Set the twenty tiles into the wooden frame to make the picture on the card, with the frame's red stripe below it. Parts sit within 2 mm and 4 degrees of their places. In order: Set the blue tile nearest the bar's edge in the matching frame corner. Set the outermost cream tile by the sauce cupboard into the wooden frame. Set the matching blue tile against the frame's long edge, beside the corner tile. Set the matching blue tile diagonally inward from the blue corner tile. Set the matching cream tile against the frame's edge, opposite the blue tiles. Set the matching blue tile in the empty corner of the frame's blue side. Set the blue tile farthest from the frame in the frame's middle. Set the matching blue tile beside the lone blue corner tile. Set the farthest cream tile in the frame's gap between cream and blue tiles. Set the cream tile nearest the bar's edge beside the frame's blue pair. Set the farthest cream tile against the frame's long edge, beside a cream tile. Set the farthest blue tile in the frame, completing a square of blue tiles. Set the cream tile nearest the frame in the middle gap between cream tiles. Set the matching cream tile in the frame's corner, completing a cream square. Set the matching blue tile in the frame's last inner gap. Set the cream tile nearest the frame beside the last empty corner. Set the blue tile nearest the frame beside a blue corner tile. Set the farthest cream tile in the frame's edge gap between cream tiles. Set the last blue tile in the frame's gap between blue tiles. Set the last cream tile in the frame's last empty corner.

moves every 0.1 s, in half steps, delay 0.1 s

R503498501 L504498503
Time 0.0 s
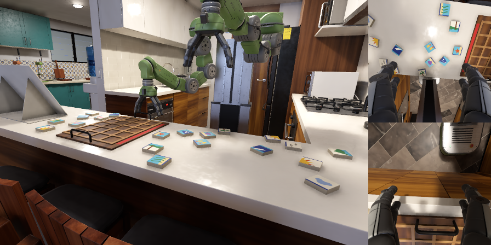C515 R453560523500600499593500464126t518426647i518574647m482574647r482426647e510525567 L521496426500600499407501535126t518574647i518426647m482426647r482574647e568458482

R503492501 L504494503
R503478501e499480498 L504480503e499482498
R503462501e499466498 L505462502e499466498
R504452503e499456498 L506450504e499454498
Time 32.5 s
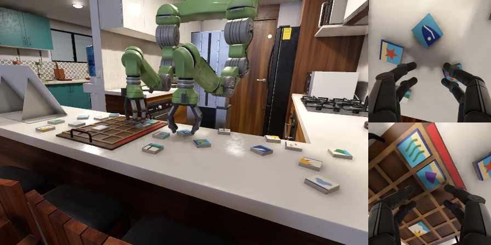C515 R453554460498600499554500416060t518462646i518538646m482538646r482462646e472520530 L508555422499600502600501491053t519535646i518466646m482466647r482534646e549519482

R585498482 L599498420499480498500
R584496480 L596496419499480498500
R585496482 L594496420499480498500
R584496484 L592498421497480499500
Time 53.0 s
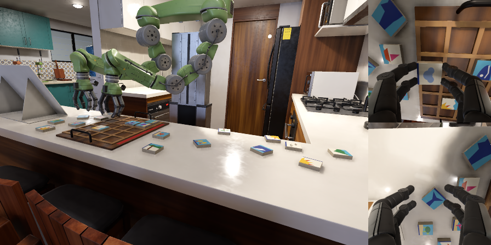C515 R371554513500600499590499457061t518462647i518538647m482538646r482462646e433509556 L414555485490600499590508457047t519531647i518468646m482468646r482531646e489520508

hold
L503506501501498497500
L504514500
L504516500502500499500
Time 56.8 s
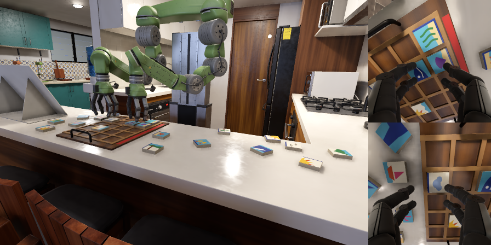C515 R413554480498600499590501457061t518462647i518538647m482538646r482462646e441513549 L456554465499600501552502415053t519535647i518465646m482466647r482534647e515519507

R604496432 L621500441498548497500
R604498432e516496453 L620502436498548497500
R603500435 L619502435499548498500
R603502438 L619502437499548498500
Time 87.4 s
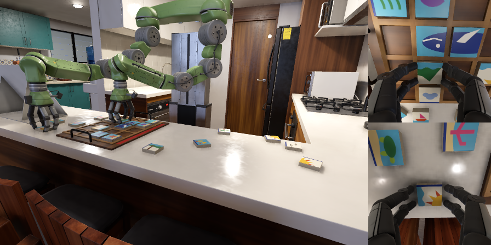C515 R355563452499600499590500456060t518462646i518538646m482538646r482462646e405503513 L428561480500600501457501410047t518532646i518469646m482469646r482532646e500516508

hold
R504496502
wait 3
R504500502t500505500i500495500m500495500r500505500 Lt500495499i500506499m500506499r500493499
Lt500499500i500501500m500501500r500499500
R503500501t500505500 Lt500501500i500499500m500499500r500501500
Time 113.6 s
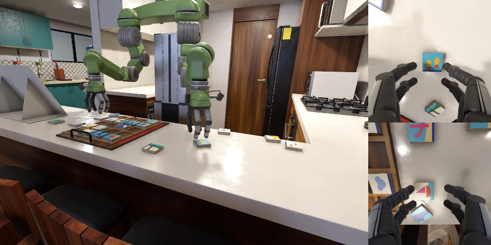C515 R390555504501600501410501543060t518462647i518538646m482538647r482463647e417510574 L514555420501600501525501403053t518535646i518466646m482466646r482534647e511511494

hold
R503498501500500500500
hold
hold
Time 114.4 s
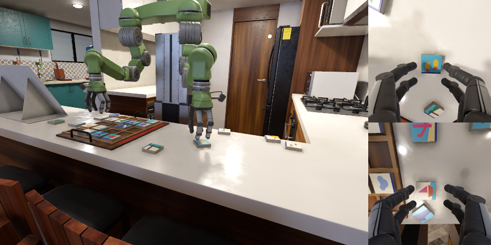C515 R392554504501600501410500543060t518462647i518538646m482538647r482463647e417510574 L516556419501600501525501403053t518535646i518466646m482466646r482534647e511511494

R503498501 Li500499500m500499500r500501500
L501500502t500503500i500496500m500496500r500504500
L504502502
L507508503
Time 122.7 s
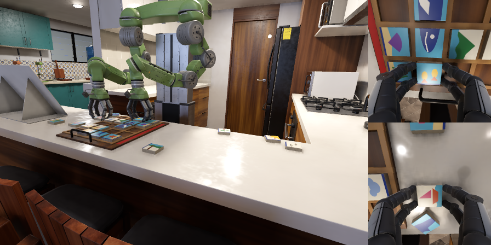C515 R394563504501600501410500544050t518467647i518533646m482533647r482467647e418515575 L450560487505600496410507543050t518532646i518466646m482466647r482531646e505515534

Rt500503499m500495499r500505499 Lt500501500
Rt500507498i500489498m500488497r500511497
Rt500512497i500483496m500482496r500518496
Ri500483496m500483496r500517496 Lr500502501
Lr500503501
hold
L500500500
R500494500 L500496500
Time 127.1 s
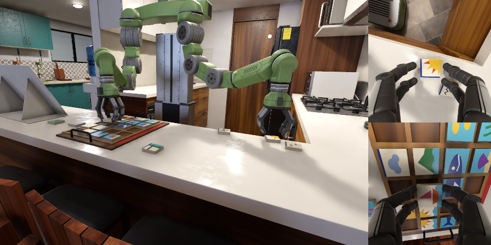C515 R422555464507599489590489457047t518469646i518532646m482532647r482469646e419521542 L589557435499600501598501480053t518534646i518465646m482466646r482534647e542511494

hold
hold
R500498504
R499496505 L498496504
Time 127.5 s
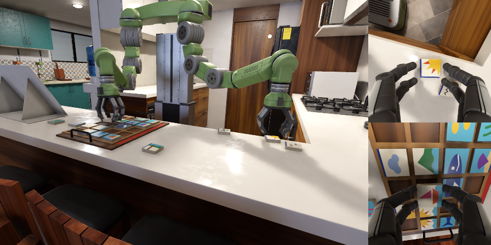C515 R422555464507599489590489457047t518469646i518532646m482532647r482469646e419521542 L589557435499600501598501480053t518534646i518465646m482466646r482534647e542511494

hold
hold
hold
R500508504
R499516505
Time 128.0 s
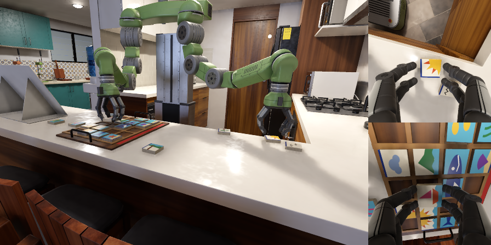C515 R422555464507599489590489457047t518469646i518532646m482532647r482469646e419521543 L589557435499600501598501480053t518534646i518465646m482466646r482534647e542511494

R498520504
R497518502
R499512503500500500500
R499508505
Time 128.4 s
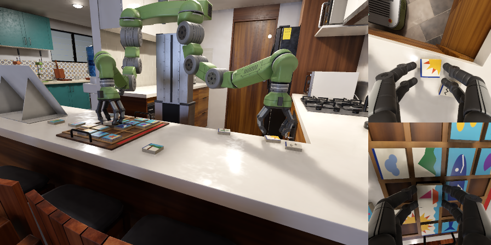C515 R422559464507599490590490457047t518469646i518532646m482532647r482469646e419523543 L589557435499600501598501480053t518534646i518465646m482466646r482534647e542511494

R497502507
R496500509501500502500
R497502507507500500500
R498504501513500502500
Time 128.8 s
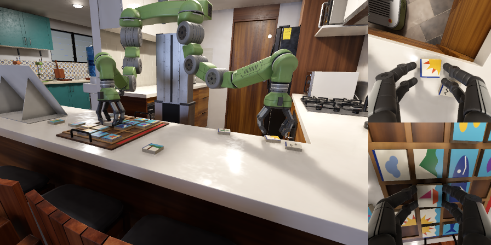C515 R421560465506599492590491457047t518469646i518532646m482532647r482469646e419522543 L589557435499600501598501480053t518534646i518465646m482466646r482534647e542511494

R498502501510500501500
hold
R499500503
hold
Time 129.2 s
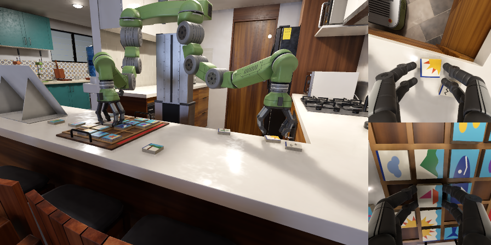C515 R421560465505600496590494457047t519469646i518532646m482532647r482469646e419521541 L589557435499600501598501480053t518534646i518465646m482466646r482534647e542510494

L499498505
R499498503499500498500
R499496503
R499498503499500498500
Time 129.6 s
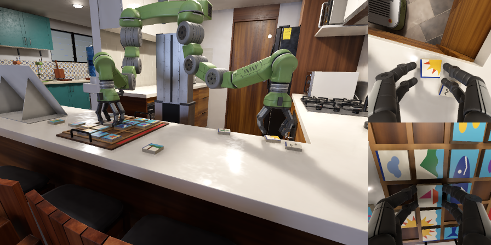C515 R421560465506600496590493457047t519469646i518532646m482532647r482469646e419521541 L589557435499600501598501480053t518534646i518465646m482466646r482534647e542511495

R499500503
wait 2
Rt500505499i500491498m500491498r500508499
R499502503t500499500i500499500m500499500r500501500
Ri500501500m500501500r500499500
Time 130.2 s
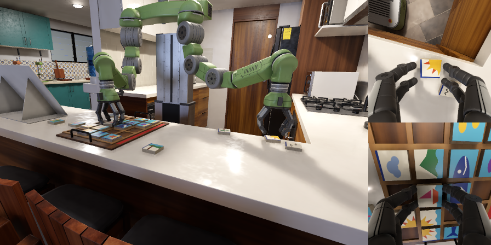C515 R421560465506600496590493457048t519468646i518532646m482532647r482469646e419521541 L589557435499600501598501480053t518534646i518465646m482466646r482534647e542511495

Rt500499500i500501500m500501500r500498500
Rt500499500i500501500m500501500
hold
Rr500498501
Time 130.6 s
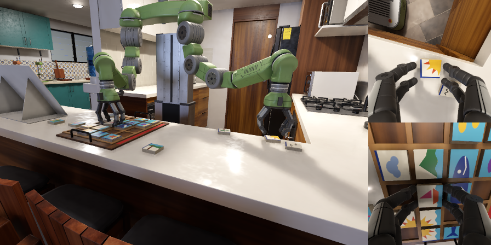C515 R421560465506600496590493457052t519467646i518534647m482534647r482468646e419521541 L589557435499600501598501480053t518534646i518465646m482466646r482534647e542511495

R499500503
Rr500497501
hold
R498496504
R499488503r500497501
R508478505r500498500
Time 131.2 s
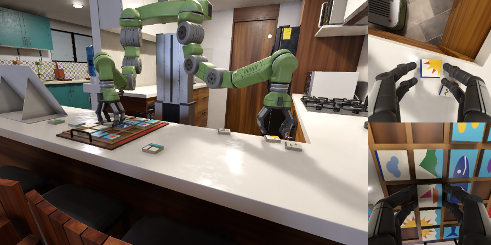C515 R421559465506600496590493457052t519467646i518534647m482534647r482466647e419520541 L589557435499600501598501480053t518534646i518465646m482466646r482534647e542511494

R521468511t500499500
R546472521501500502500r500501500e518478510 Le501506497
R578482532503500505500r500501500e530474519 Le501508497
R592494540504500507500e535480523 Le501506497
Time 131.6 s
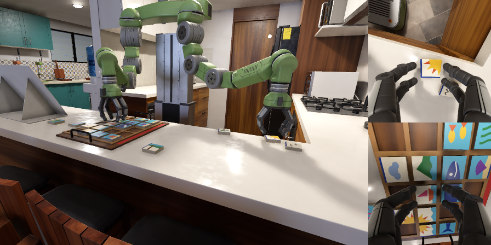C515 R428554467505600496590494457052t519466646i518534647m482534647r482465647e422517543 L589557435499600501598501480053t518534646i518465646m482466646r482534647e542512494

R585500540504500510500e533490520 Le501504497
R561502531e524492513 Le501504497
R531502516502500503500e512492504 Le501504497
R509502506e504496500
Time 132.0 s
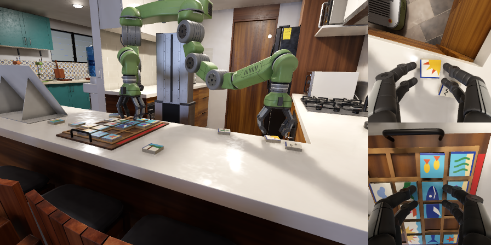C515 R444554474500600498590500457053t519466646i518534647m482534647r482466647e427515547 L589557435499600501598501480053t518534646i518465646m482466646r482534647e542512494

R499500503e501498497
hold
hold
hold
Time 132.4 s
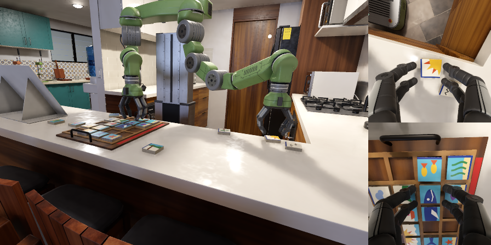C515 R444555474499600499590500456053t519466646i518534647m482534647r482466647e427515547 L589557435499600501598501480053t518534646i518465646m482466646r482534647e542513494

R499500503t500505500i500494500m500494500r500506500
R499502503t500511500i500489500m500489500r500511500
R499504503t500512500i500488500m500488500r500512500
R499506503t500511500i500489500m500488500r500512500
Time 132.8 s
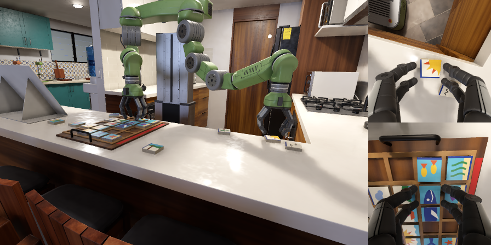C515 R444555474499600499590500456038t519473646i518527647m482527647r482473647e427515547 L589557435499600501598501480053t518534646i518465646m482466646r482534647e542513494

R499508503t500503500i500494499m500494499r500506499
R499508503t500501500i500498500m500498500r500502500
R499508503t500501499i500498499m500497499r500503499
R499508503t500506499i500492498m500491498r500509498
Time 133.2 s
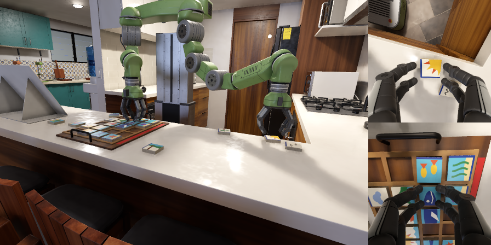C515 R444557474499600499590500457025t519479646i518520646m482520646r482480646e427516547 L589557435499600501598501480053t518534646i518465646m482466646r482534647e542513494

R499506505t500500501i500499500m500499500r500501500
R500502507t500503499i500494498m500495498r500505498
R500500507t500499500i500502501m500503501r500497501
R501498506m500503501r500497501
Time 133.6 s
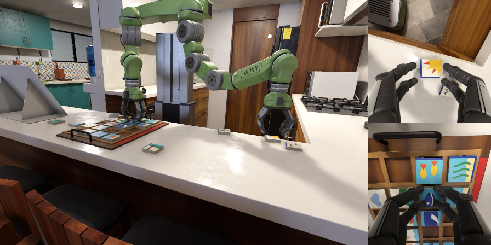C515 R444558475499600499590500456016t519483646i518515645m482514645r482486645e427517548 L589557435499600501598501480053t518534646i518465646m482466646r482534647e542513494

R501498506t500499501
R501498509i500502501
R501500509
hold
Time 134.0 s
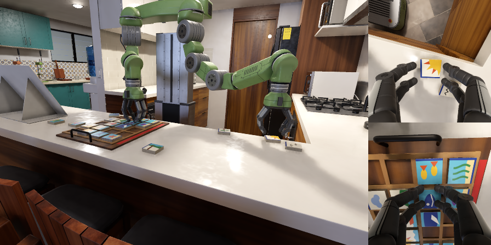C515 R445558476499600499590500457020t519482646i518518646m482518646r482482646e427517549 L589557435499600501598501480053t518534646i518465646m482466646r482534647e542513494

R501500506
R500498504
hold
hold
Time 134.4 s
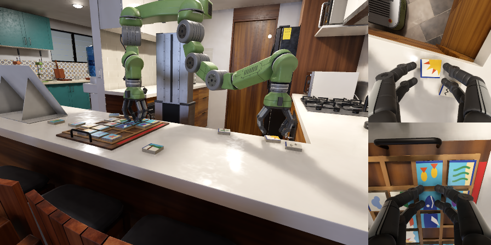C515 R445558476499600499590500457020t519482646i518518647m482518646r482482646e427517549 L589557435499600501598501480053t518534646i518465646m482466646r482534647e542513494

L501506502t500503500i500497500m500497500r500503500
L503516501t500504500m500496500r500504500e505514497
L503522501i500497500e503516498
L501524502
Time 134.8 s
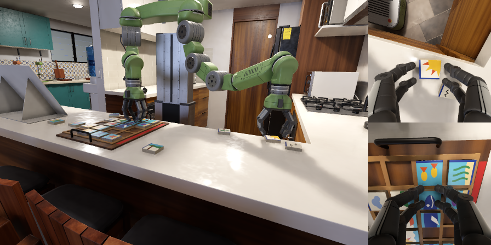C515 R445558476499600499590500457020t519482646i518518646m482518646r482482646e427518549 L590560435499600501598501480058t518537646i518463646m482463646r482537647e543515494

L501518502
L500514504
L500504504
hold
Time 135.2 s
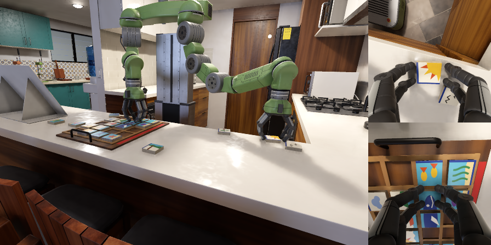C515 R445558476499600499590500457020t519482646i518518647m482518646r482482646e427518549 L590563435499600501598501480059t518538646i518462646m482462646r482538646e543516494

hold
R498496504t500494500i500506500m500506500r500494500 L497500502t500495500i500505500m500505500r500495500
R497492502t500488500i500512500m500512500r500488500 L497502502
R498490501t500484500i500516500m500516500r500484500 Li500505500r500495500
R499488503t500486500i500515500m500515500r500485500 Lt500496500i500505500m500504500r500495500
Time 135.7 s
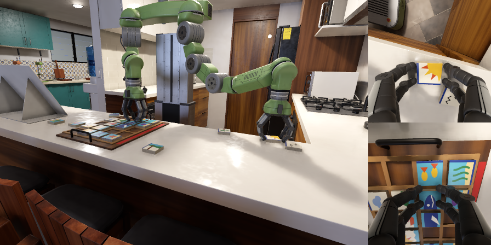C515 R445557476499600499590500456036t519473647i518525647m482525646r482475646e427517548 L590564435499600501598501480052t518534646i518466646m482466646r482534647e542516494

R496484509500504500500 L499496503t500496500i500505500m500504500
R489482516500508500500 L499494503t500498500i500503499m500503500
R474486527500514500500e490488525 L499488503t500494499i500510498m500510499r500490498e501500497
R463494539500520500500e493492519 L498478504t500490498i500516496m500516497r500484496e501492497
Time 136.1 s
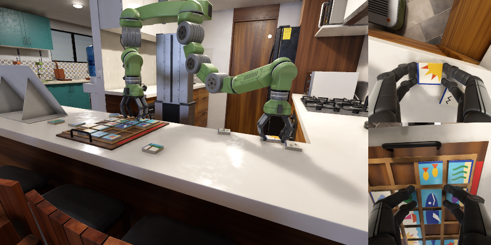C515 R443554478499600499588500453059t519463647i518537647m482537646r482463646e426515551 L590563435499600501598501480049t518532646i518467647m482467646r482532647e542516494

R456498548500526500500 L484462505t500488497i500517496m500517496r500483495
R456500550500528500500 L464454506500502500500
R455500553500528500500 L430462505r500483496
R456500550501528502500 L403478506500504500500
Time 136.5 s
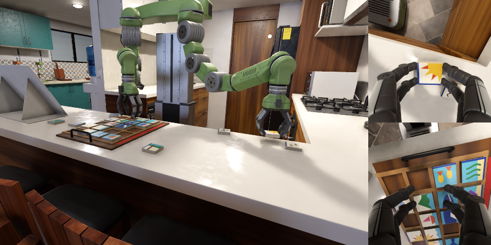C515 R435554487499600499578500438059t519462647i518538647m482537646r482462646e422517561 L585556435500600501598501479047t518531646i518469646m482468646r482531646e539515495

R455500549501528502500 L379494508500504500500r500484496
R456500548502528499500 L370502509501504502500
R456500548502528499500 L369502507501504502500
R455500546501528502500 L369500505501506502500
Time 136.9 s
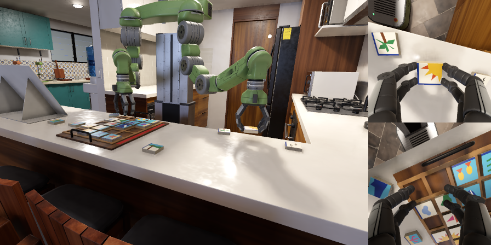C515 R426554497500600499564499423059t519462647i518538647m482537646r482462646e420518571 L561555436500600501597500476047t518531646i518469646m482468646r482531646e525520502

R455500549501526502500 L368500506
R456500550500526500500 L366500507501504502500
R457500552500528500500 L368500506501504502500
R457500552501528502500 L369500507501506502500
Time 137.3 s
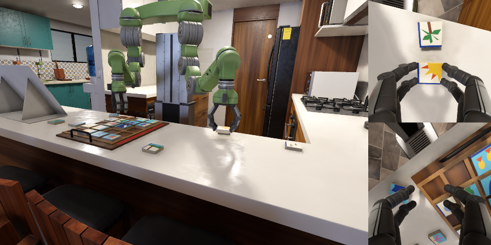C515 R417554506499600499548499412059t519462647i518538647m482537646r482462646e420519580 L534555437501600501596500473045t518531646i518470646m482475645r482525645e515520508

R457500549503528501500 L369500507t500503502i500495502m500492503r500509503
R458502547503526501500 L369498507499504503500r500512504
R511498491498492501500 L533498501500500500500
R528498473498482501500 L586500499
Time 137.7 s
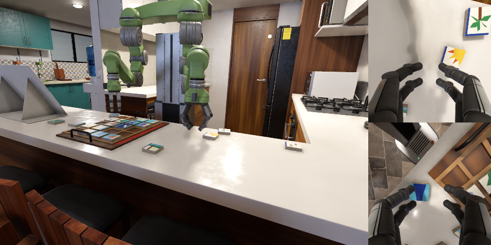C515 R408554516499600500532500405059t519462647i518538647m482537646r482462646e420519585 L509555438500600500595500470038t518527646i518473646m482473646r482526646e510520510

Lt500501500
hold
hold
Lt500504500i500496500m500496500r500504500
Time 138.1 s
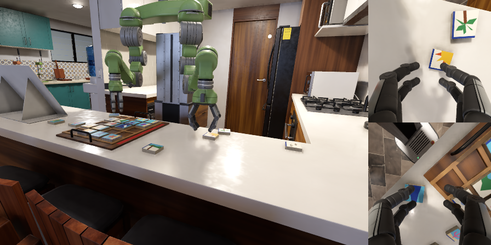C515 R413554511499600499540500408059t519462647i518538647m482538646r482462646e420519583 L522555437500600501596500471041t518529647i518472647m482472647r482529647e512520509

R496500505 L499500505t500509500i500491500m500491500r500509500
R489498513500506500500e502492511 L511502507500506500500i500491500m500491500r500509500
R481498523500514500500e505486523 L524502509500514500500e504500502
R470502535500520500500 L538502512500522500500t500502500
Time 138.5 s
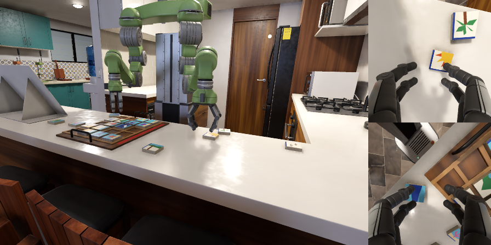C515 R411554513499600499537500407059t519462647i518538647m482538646r482462646e420518586 L523556438501600501595500469057t518537647i518464647m482464647r482536647e512520510

R467506541500522500500 L542502514498526501500
R475508532500516500500 L529500513501520502500
R487508517500508500500 L511498507500510500500
hold
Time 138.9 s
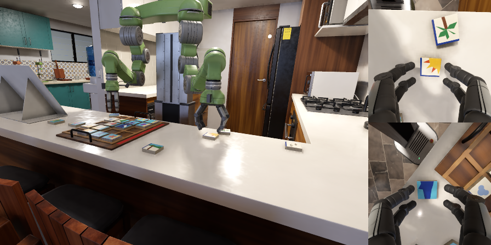C515 R406555519499600499525499403059t519462647i518538647m482538646r482462646e422519590 L529556440500600501589501455059t518538647i518462647m482462647r482538647e514519511

hold
hold
R499500503 L501498502
hold
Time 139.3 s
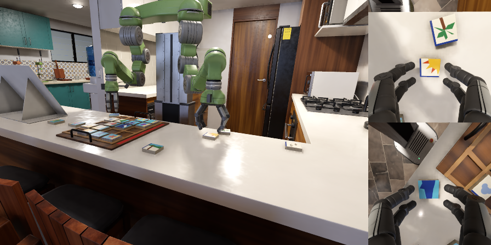C515 R405555519499600499525499403059t519462647i518538647m482538646r482462646e422519590 L529556440500600501589500454059t518538647i518462647m482462647r482538647e514520511

R500500504
hold
L501498502
hold
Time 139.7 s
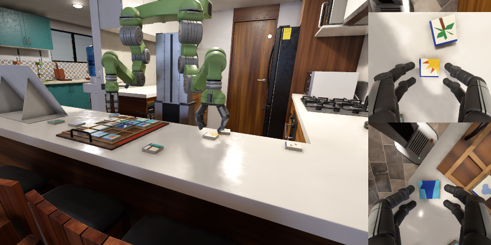C515 R405555519499600499525499403059t519462647i518538647m482538646r482462646e422519591 L530556439500600501589500454059t518538647i518462647m482462647r482538647e514519511

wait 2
L499508503
L498518504
L498526504
L499528503
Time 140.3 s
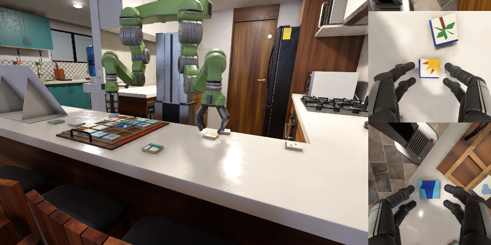C515 R405555520499600499525499403059t519462647i518538647m482538646r482462646e422519591 L529559440500600501589500454059t518538647i518462647m482462647r482538647e514522511

L499524503
L499516503
L499506503
L499502503
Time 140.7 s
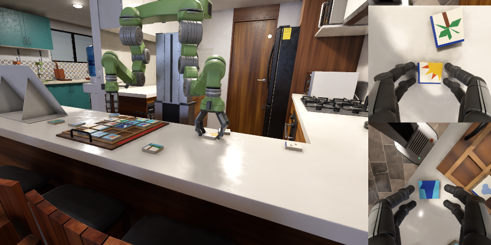C515 R405555519499600499525499403059t519462647i518538647m482538646r482462646e422519591 L529563440500600501589500454059t518538647i518462647m482462647r482538647e514524512

hold
hold
L500498500t500497500i500503500m500503500r500497500
Lt500495500i500505500m500505500r500495500
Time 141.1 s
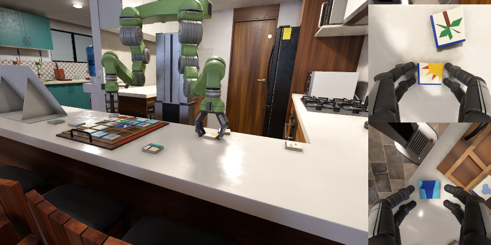C515 R405555520499600499525499403059t519462647i518538647m482538646r482462646e422519591 L529563440500600501589500455059t518537647i518462647m482463647r482538647e514524512

Lt500495500i500505500m500505500r500495500
Lt500495500i500505500m500505500r500495500
Lt500495500i500505500m500505500r500495500
L499496503t500496499i500506499m500506499r500494499
L499488503t500492498i500512497m500512497r500488497
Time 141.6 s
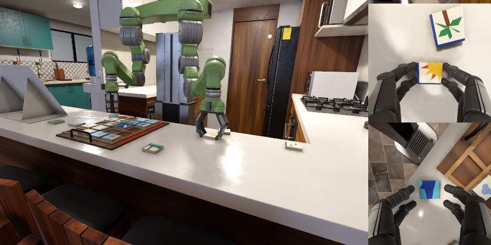C515 R405555519499600499525499403059t519462647i518538647m482538646r482462646e422519591 L529563439500600501589500454049t518532647i518467647m482467647r482532647e514524512

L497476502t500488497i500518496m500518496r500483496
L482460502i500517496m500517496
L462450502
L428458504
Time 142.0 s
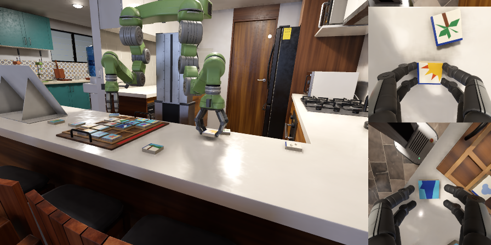C515 R405555519499600499525499403059t519462647i518538647m482538646r482462646e422519591 L527558439500600501589500455047t518532647i518469646m482469646r482531646e513520511

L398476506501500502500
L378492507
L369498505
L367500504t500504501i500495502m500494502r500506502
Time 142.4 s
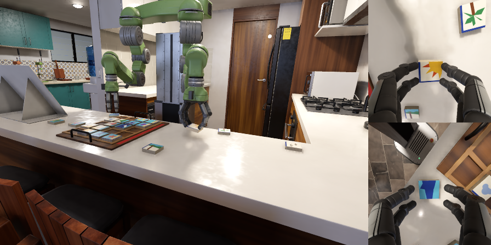C515 R405555520499600499525499403059t519462647i518538647m482538646r482462646e422519591 L506554440500600501589500455026t518522645i518480644m482480644r482520644e507519512

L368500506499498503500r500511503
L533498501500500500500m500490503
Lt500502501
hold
